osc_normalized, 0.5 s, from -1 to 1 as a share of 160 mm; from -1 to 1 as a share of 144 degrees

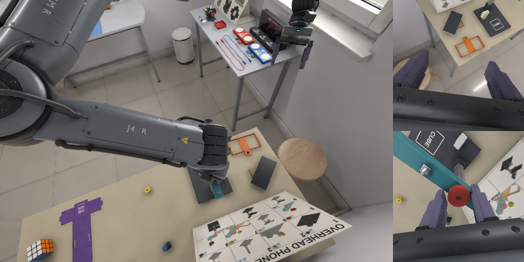R 313 -419 233, 0 -1 -100, 99 16 0, 41. L 373 82 335, 15 -71 -69, -98 -21 0, 94. Base. Camera 407 -561 818, -34 39 -86, 85 51 -10

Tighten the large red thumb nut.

[-0.003, -0.001, -0.001, 0.000, 0.001, -0.116, 1.00, 0.000, 0.000, 0.000, 0.000, 0.000, 0.000, -1.00, 0.000, 0.000, 0.000]
